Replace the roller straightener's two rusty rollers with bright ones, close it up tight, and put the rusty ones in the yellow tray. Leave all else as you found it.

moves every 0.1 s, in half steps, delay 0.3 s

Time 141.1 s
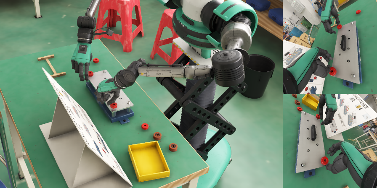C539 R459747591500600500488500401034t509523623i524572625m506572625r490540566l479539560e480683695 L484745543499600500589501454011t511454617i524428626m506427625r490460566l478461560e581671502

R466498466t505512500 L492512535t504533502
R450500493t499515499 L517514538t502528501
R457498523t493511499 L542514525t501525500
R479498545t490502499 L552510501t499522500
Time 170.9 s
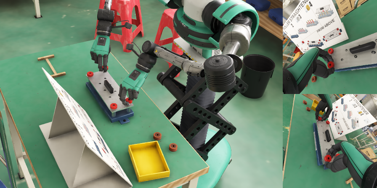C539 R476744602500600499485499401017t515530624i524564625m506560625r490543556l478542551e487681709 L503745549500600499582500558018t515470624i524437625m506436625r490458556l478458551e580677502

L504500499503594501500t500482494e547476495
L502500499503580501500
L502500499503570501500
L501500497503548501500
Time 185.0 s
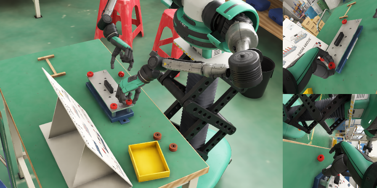C539 R495755616491572431599500487039t515507624i515578625m506544575r490540566l479539559e498685722 L503746549500600500600500494021t514475625i524439626m506439626r490460566l479461559e593670499

R499518503t501507499i501489498m500500497r500500498l500500499 L499500503500504500500m499510496r500500497l501499497
R499516503t500502500i500499500m501500500r500500501l500499500 L499500503500526500500r500500497l501499497e497484503
R501512502t500505500i500497500m500500501r500501500 L499500503500550500500r500500497
R502510499t499501500i499505501r500500501l500500501 L499500503500564500500i498510496r500500497l500500498
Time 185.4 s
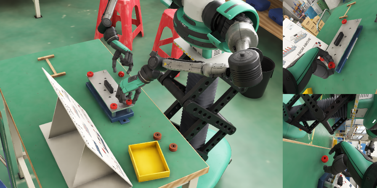C539 R494759616491572431599500487028t515515624i515573625m506544573r490540565l479539559e497686721 L503746549500600500600500493018t513472624i524439625m506439625r490460563l479461557e592669500

L499500503500566500500t502481495i498509497m500506498r500499497l500500498e493490503
R500502500e500502500 L499500503500564500500t502479493i498510496m500507497l500500498e495520498
Rt500499500 L499500503500562500500t500478493i499511497r500499497l500499498e492544497
L501500502502566499500t498478493m501505498e492560497
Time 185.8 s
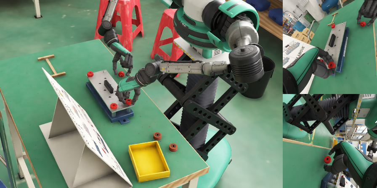C539 R495761616491572431599500487024t515519624i515574625m506544574r490540566l478539560e497686720 L503746549500600499588499453018t516472625i523439625m505441625r490460559l479460554e592665500

L501500502502582499500t497478493i499511496r500499498l500499499
L501500504500598500500
L502500506500610500500t493479493i498513496r500499499l500499499
L503500503502614499500t490479493r499499499
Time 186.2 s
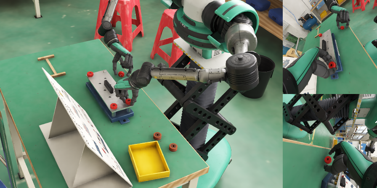C539 R494761616491572431599500487025t515519624i515574625m506544574r490540566l478539560e497686720 L503746549500600499555499416017t520471625i524438626m506442624r490459557l478459552e589675500

L505500502501614497500e407510536
L507500502499616498500t486479493m500502499
L509500501497616499500e412496549
R503498501 L506500500498610501500e422486549
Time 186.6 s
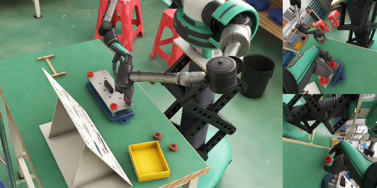C539 R494761616491572431599500487025t515519624i515574625m506544574r490540566l478539560e497687720 L502746549499600501479500402015t524471624i524437626m506444624r490457556l478458551e572679505

L502500499497574499500
L502500499497532497500
L503500497
hold
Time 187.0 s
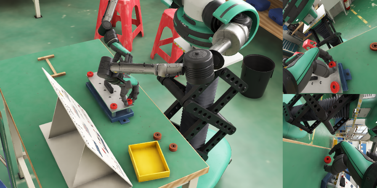C539 R495761616491572431599500487025t515519624i515574625m506544574r490540566l478539560e497686720 L503746550499600501420500440015t522470625i524437626m505443624r489457556l478458551e557678514

hold
hold
R500500500t500505500i500495500 Lt493489497i499508498m501501500
R499500498 Lt499499500i500501500m500501500
R499500498i500495500 Lt500501500i500499500m500499500
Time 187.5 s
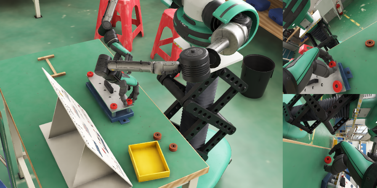C539 R495761616491572431599500487025t515519624i515574625m506544574r490540566l478539560e497686720 L503746550500600500419500442015t522470625i524437626m505443624r489457556l478458551e556678514

Rt500504500i500495500 L503500497t499501500i500498500m500498500
R498500501i500495500 Lt498502500i500498500m500496500
Rt500503500i500495500 L505498496t498502499i500498499m500496500
Rt500503500i500494500 L505484496t496507499i499493499m500487501r500502502l500501501
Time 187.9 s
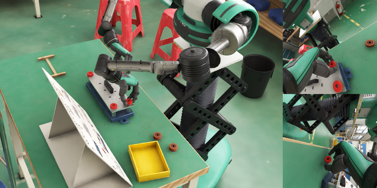C539 R494761616491572431599500487017t515524624i515569626m506544574r490540566l478539560e497687720 L503746550500600500418500443018t524472625i525435627m505443624r489457556l478458551e556678515

Rt500504500i500494500 L503466497t493509499i499493499m501484501r500502506l501502505
R500500500t500499500i500498499 L502458499t494506500m501489501r500501505l500501504
Rt501504499i501495498m500500499r500500499l500500499 L502462499t496501500m501496500r500500503l501502504
Rt501509498i502491497m500500497r500500497l501500497 L502478499t499498500m501501500r500500505l501502503
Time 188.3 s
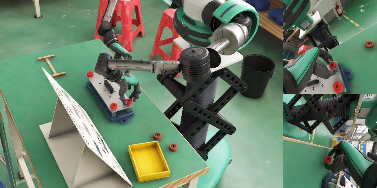C539 R494761616491572431599500487012t515526624i515564626m506544574r490540566l478539560e497687720 L503743549500600500418500443034t519479624i524429626m505431625r490459558l478459552e557676514

Ri501493498 Lt499498500i500501500l501501503
R500498500i501493498m500500497r500500497l501501497 Lr500500504
Rm500500497r500500497l501500498 Ll500500501
Rm500500497r500500497l500500498 Ll500500501
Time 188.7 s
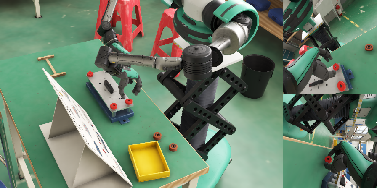C539 R494762616491572431599500487011t515527624i516562625m506544572r490540564l479539557e497687720 L504738549500600500418500443037t516479624i524427625m506427625r490460564l479462557e558675513

Rm500500497r500500497l500500498 Ll500500501
hold
Rm500500497r500501497l500501498
hold
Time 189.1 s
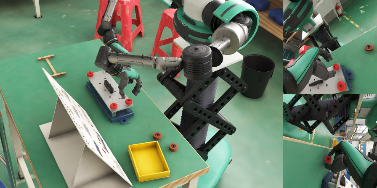C539 R494761616491572431599500487011t515527624i516562625m506544568r490540560l479540554e497687720 L504738549500600500418500443036t515479624i524428625m506427625r490460566l478461559e557675513

Rt501509498m500500497l500501498
Rm500500497r499501498
hold
R500496500 L501500497500498500500t500503500i500496500m500497500
R500488500m500501499r500502499l500501499 L508500488500486500500m500496500e517494487
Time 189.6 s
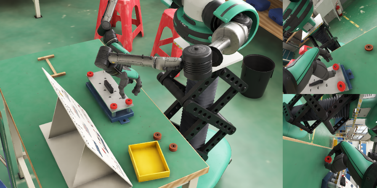C539 R494761616491572431599500487011t515527624i516562625m506544564r490541557l478541552e497687720 L504738549500600500418500443036t515479624i524428625m506427625r490459566l478461559e557675513

R500478500504500499500 L517498478500472500500t500503500e536492476
R493480505515506499500 L524498474501464502500e548496469
R488486507526510496500 L525498471501462502500
R484494508534514493500 L525500471502462499500
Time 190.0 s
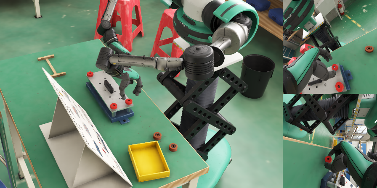C539 R494759616491572432599500487012t515527624i516563625m507545563r490543556l478542551e497686720 L505738547500600500424500435042t515482624i524424625m506424625r490459566l478461559e561674511

R482496509536514493500 L523500470502462499500
R482496509536514493500 L523504472500464500500
R481496507533514492500 L525506471500464500500
R481496507532514490500 L526506473500462500500
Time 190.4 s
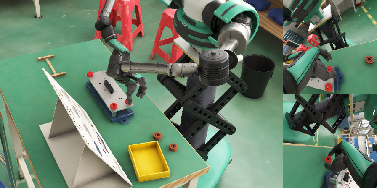C539 R490758619489586450598500478012t515527624i516563625m507545562r490543556l478542551e495684718 L511738541500600500445500416043t515482624i524424625m506424625r490459566l478461559e573674505

R480498510534516489500 L523508476500462500500e556498485
R480498510534516489500 L523512476500464500500e553496488
R482500509534514487500 L525514475500464500500
R481500507534514487500 L525514475500462500500
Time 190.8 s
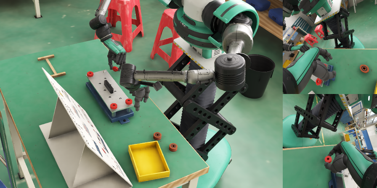C539 R486758622492596474595500468012t515527624i516563625m507545562r490543556l478542551e490684713 L516740535500600500471500404043t515482624i524424625m506424625r490459566l478461559e585675501

R481500507534514487500 L525514475502462499500
R479498508531514486500 L522514474502464499500
R478500509530514484500e478496459 L522512474500464500500
R476500509532514483500 L523512476500462500500
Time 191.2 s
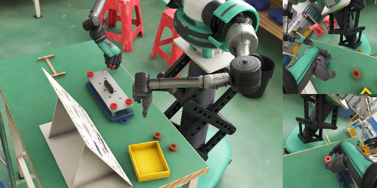C539 R483758624500600499591500458012t515527624i516563625m507545562r490543556l478542551e485684706 L521743530500600500498500400043t515482624i524424625m506424625r490459566l478461559e597675499

R476498509532514483500 L523514476500462500500
R478500510530514482500 L523516476500464500500
R480502510530514482500 L524514478500464500500
R482508509526512484500 L523514476500464500500
